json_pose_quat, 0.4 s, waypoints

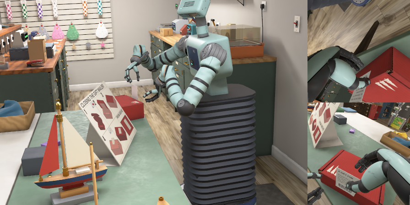R 460 -86 192, -16 47 -87, 95 32 0, 34, tips 13 16 105, 18 63 105, 3 63 105. L 410 -5 98, 90 -12 -42, 42 52 74, 27, tips 13 -19 105, 18 -59 106, 3 -60 105. Base. Camera 793 2132 664, -19 -95 -26, -98 21 -4
{"right": {"position": [0.460, -0.086, 0.192], "rotation": [0.209, -0.565, -0.785, -0.148], "gripper": 0.034, "thumb": [0.013, 0.016, 0.105], "index": [0.018, 0.063, 0.105], "middle": [0.003, 0.063, 0.105]}, "left": {"position": [0.410, -0.005, 0.098], "rotation": [0.494, 0.438, 0.719, 0.217], "gripper": 0.027, "thumb": [0.013, -0.019, 0.105], "index": [0.018, -0.059, 0.106], "middle": [0.003, -0.060, 0.105]}, "base": [0.000, 0.000, 0.000]}

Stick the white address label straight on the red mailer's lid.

{"right": {"position": [0.461, -0.086, 0.192], "index": [0.017, 0.063, 0.105], "middle": [0.003, 0.062, 0.105]}, "left": {"position": [0.411, 0.024, 0.116], "rotation": [0.436, 0.309, 0.828, 0.172], "thumb": [0.012, -0.019, 0.105], "middle": [0.003, -0.059, 0.105]}}
